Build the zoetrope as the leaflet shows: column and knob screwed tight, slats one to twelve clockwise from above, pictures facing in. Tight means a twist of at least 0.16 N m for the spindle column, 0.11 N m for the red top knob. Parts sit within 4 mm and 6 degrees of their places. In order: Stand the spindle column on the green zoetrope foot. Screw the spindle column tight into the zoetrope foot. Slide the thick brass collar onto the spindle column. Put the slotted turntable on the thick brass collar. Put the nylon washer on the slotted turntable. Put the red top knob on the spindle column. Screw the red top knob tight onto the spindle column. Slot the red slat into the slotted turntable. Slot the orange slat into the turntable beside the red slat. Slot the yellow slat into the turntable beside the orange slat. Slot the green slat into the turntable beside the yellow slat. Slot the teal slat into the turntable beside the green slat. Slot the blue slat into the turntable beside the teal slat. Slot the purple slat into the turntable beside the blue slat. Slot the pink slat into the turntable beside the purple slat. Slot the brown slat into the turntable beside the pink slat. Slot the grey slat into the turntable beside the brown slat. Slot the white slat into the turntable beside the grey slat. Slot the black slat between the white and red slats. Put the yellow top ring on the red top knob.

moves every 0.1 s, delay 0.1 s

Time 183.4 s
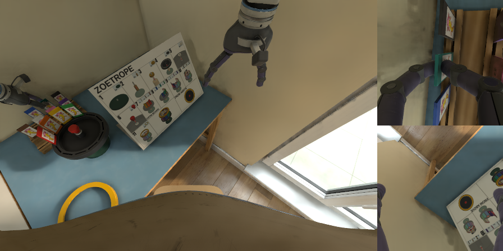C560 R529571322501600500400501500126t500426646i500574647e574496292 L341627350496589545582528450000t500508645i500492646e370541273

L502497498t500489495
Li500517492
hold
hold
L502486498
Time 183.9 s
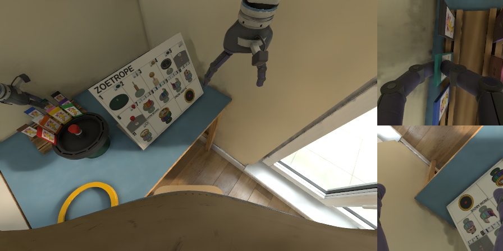C560 R529571322501600500400501500126t500426646i500574647e574496292 L341626350496589545582528450000t500508645i500492646e370541273

L503472498
L507457497500503500500
L513449495499507499500
L525448491498513498500
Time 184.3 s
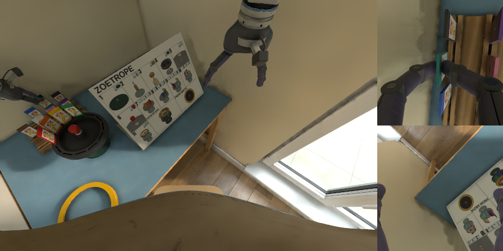C560 R529571322501600500400501500126t500426646i500574647e574496292 L342617350497589545581529449000t500508645i500492646e368536270

L537454487497518498500
L546459484497522498500e497479490
L549462483497524497500e500479494
L551464482496525497500
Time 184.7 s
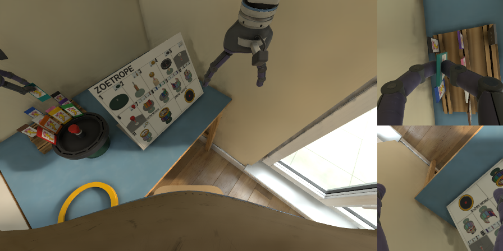C560 R529571322501600500400501500126t500426646i500574647e574496293 L356597345509590542567526431000t500508645i500492646e364526263

L552465483495526498500
L551465484495526498500
L551463484495526498500e513476512
L549465483495525498500e516472513
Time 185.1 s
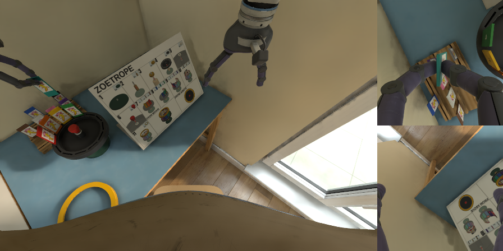C560 R529571322501600500400501500126t500426646i500574647e573496293 L376583339524592531539521410000t500508645i500492646e365518263

L546470484496524499500e517472512
L541484486496521499500e515480511
L534500488497517499500
L523522492497511499500
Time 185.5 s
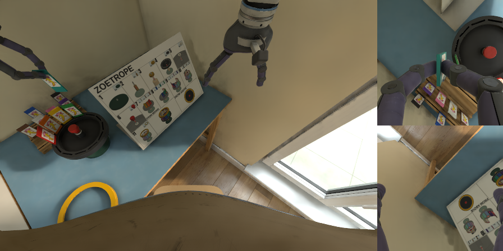C560 R528571322501600500400501500126t500426646i500574647e573496293 L395572332533593517507516401000t500508645i500492646e370508266

L514540494498507500500
L507548497
L503545499
L500536498
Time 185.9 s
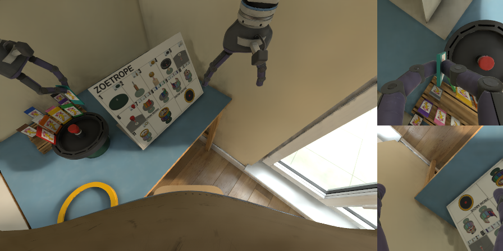C560 R528571322501600500400501500126t500426646i500574647e573496292 L402587330535593510495512401000t500508645i500492646e370514269

L500526497
L501513498
hold
hold
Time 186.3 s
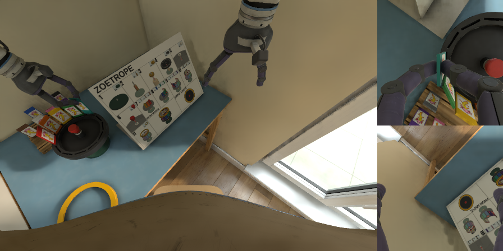C560 R528571322501600500400501500126t500426646i500574647e573496292 L402599330535593510495513401000t500508645i500492646e369520269

hold
hold
hold
L500499499
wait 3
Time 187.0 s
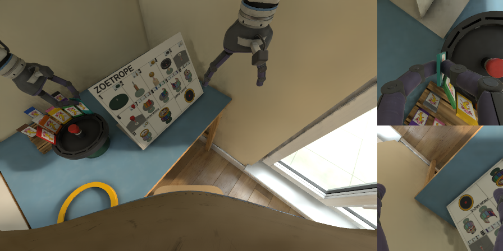C560 R528571322501600500400501500126t500426646i500574647e573496292 L401599330535593510495513401000t500508645i500492646e369520269

L501498499500502500500
L501499499499505500500
L500501499499506500500
L501503499
L501504498
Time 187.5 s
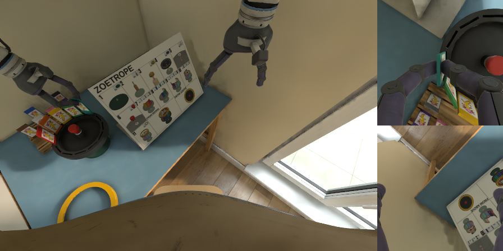C560 R528571322501600500400501500126t500426646i500574647e573496292 L401600330536593507490512401000t500508645i500492646e370520271

L501504498
L501503498
L502503499
L502504499
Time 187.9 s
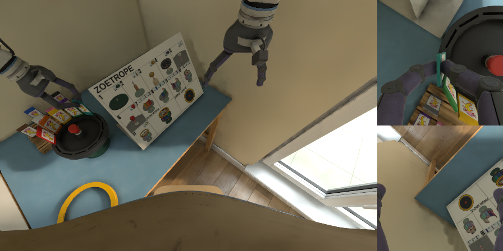C560 R528571322501600500400501500126t500426646i500574647e573496292 L401602330536593507489512401000t500508645i500492646e370521271

L502504499
L501503498
L501503498
L501502499
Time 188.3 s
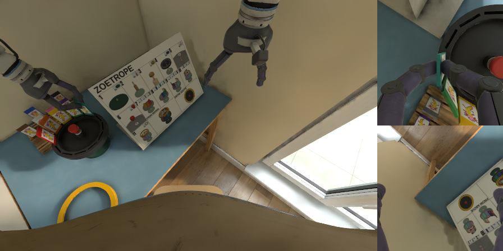C560 R528571322501600500400501500126t500426646i500574647e573496292 L401604330536593507489512401000t500508645i500492646e370522271

L501500499
hold
hold
L496499499500493500500
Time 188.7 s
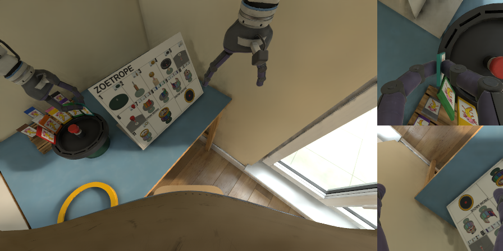C560 R528571322501600500400501500126t500426646i500574647e573496292 L401605330536593507489512401000t500508645i500492646e370523272

L491498499500486500500
L488499498500482500500
L487499497500480500500
L487499496500479500500
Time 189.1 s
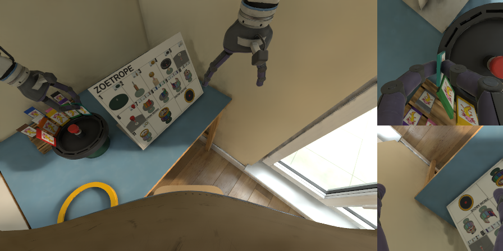C560 R528571322501600500400501500126t500426646i500574647e573496292 L398605330534593513506512401000t500508645i500492646e367524268

L486499495500478500500t500492496i500512494
L488499495500481500500t500497499i500504499
L491499495500485500500t500501500i500499500
L496499496500491500500t500503500i500497500
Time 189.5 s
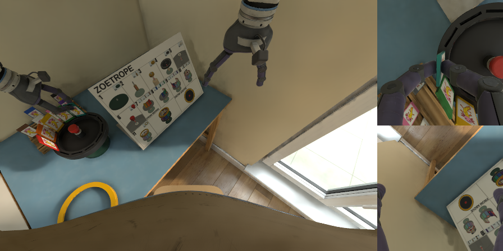C560 R528571322500600500400500500126t500426646i500574647e573496292 L392605329529593522535511407000t500508645i500492646e363527261

Lt500505500i500496500
Lt500509500i500492500
Lt500507500i500494500
hold
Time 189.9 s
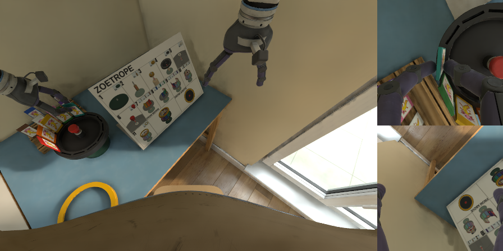C560 R528571322501600500400501500126t500426646i500574647e573496292 L390605328527593524542511410010t500514646i500487646e362527259

hold
hold
hold
hold
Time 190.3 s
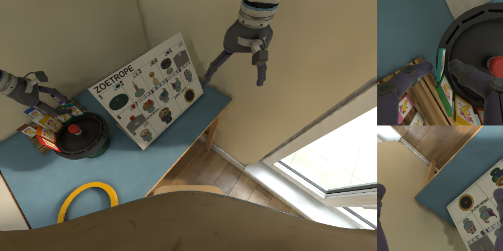C560 R528571322501600500400501500126t500426646i500574647e573496292 L390605328527593524542511410018t500518646i500483646e362527259

L501486499e502492502
L499474499
L494466500500498501500
L487468502500496502500
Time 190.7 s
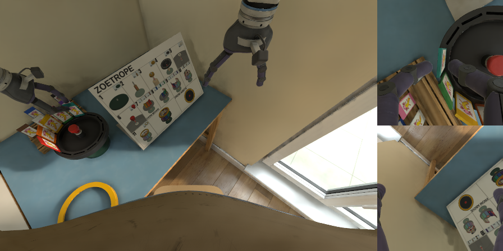C560 R528571322501600500400501500126t500426646i500574647e573496292 L390600328527593525542512410018t500518646i500483646e362525258

L476481504501493503500
L466498506501489505500
L456514507501486506500
L452523508502485507500
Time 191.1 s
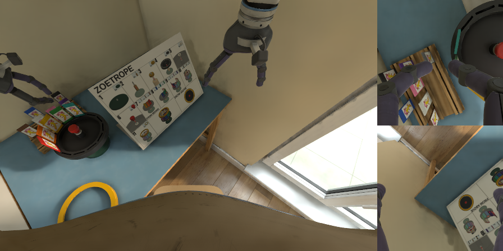C560 R528571322500600500400500500126t500426646i500574647e573496293 L380593330521594528551514415018t500518646i500483646e362523257

L450526508502485507500
L450525507501485507500e503505509
L449525508501485508500e504508513
L449524508501485508500
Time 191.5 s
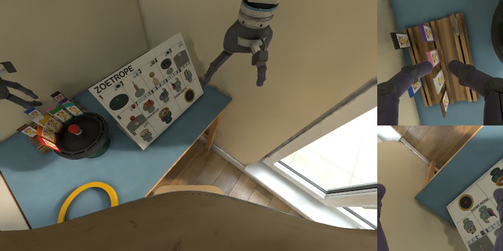C560 R528571322501600500400501500126t500426646i500574647e574496293 L359604334507595532566520428018t500518646i500483646e362526259

L454524507501486507500
L459522506501488507500
L470515505501491506500
L479509503501494504500
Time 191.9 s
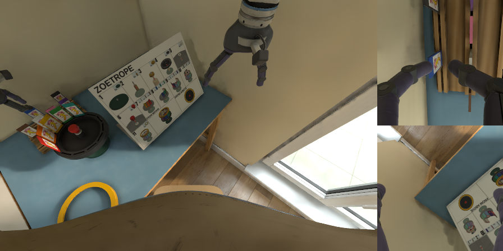C560 R529571322501600500400501500126t500426646i500574647e574496292 L339615337492594532577527442018t500518646i500483646e366531267

L490504501500497502500
hold
hold
hold
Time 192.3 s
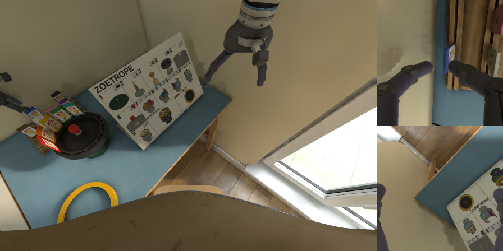C560 R529571322501600500400501500126t500426646i500574647e574496292 L332618339487594531579529446018t500518646i500483646e368534271

L501508499
L501517499t500496500i500505500
L502518499
L502512499501499501500t500496500
